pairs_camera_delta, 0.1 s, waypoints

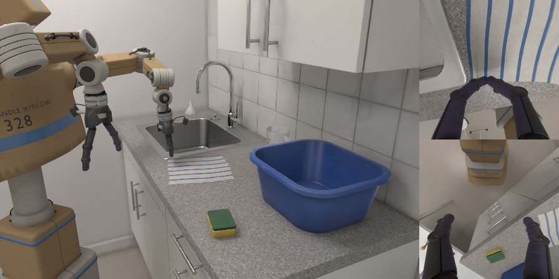R -302 46 983, 1 94 34, 35 -32 88, 126, tips 0 -74 146, 0 74 147. L -155 56 1393, 11 93 36, 24 32 -92, 0, tips 0 3 144, 0 -8 146. Camera 567, -1 -94 -34

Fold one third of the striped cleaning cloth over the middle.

R: position x=+0 y=+0 z=+0 rotation rx=+0.1 ry=+0.0 rz=-0.1 | L: position x=+2 y=+3 z=-15 rotation rx=-0.2 ry=-0.5 rz=-0.1 grip=+8 thumb thumb_x=+0 thumb_y=+17 thumb_z=+1 index index_x=+0 index_y=-11 index_z=+0
